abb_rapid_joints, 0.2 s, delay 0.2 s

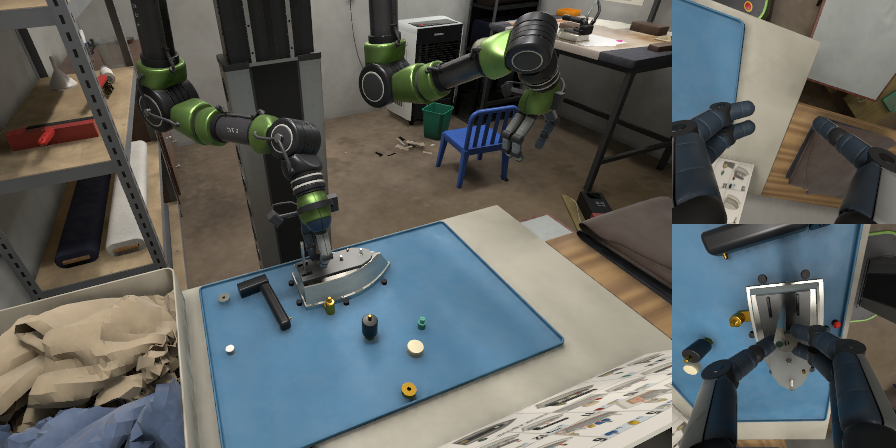R joints -36 -16 111 -25 -60 -137, 382 -49 888, 3 4 -100, -100 1 -3, 13, tips 0 -16 144, 12 15 146, -12 15 146. L joints 23 -3 121 -41 -105 -117, 381 422 1018, 0 0 -100, -20 98 0, 60, tips 0 39 137, 12 -38 138, -12 -38 138. Torso joints 749. Base. Camera 975 -220 1419, -76 26 -59, 36 93 -4
T_ROB_R: MoveAbsJ [-36.2,-16.1,110.6,-25.4,-60.5,-136.7], vmax, fine, tool0;
T_ROB_R: g_MoveTo 13.4;
T_ROB_R: Set_thumb [0.0,-15.5,143.8];
T_ROB_R: Set_index [11.5,15.2,145.6];
T_ROB_R: Set_middle [-11.5,14.7,145.6];
T_ROB_L: MoveAbsJ [22.7,-2.7,120.8,-40.6,-104.6,-116.5], vmax, fine, tool0;
T_ROB_L: g_MoveTo 59.8;
T_ROB_L: Set_thumb [0.0,39.1,136.7];
T_ROB_L: Set_index [11.5,-37.9,138.0];
T_ROB_L: Set_middle [-11.5,-37.9,138.0];
Set_torso [749.0];
Set_base [0.0,0.0,0.0];

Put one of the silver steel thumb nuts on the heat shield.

T_ROB_R: MoveAbsJ [-36.1,-16.2,110.0,-25.6,-59.8,-136.4], vmax, fine, tool0;
T_ROB_R: g_MoveTo 0.0;
T_ROB_R: Set_thumb [0.0,-9.5,141.8];
T_ROB_R: Set_index [11.5,7.3,142.7];
T_ROB_R: Set_middle [-11.5,8.9,143.7];
T_ROB_L: g_MoveTo 59.6;
T_ROB_L: Set_thumb [0.0,39.2,136.8];
T_ROB_L: Set_index [11.5,-37.3,137.6];
T_ROB_L: Set_middle [-11.5,-37.3,137.7];
Set_base [0.1,-0.1,0.0];
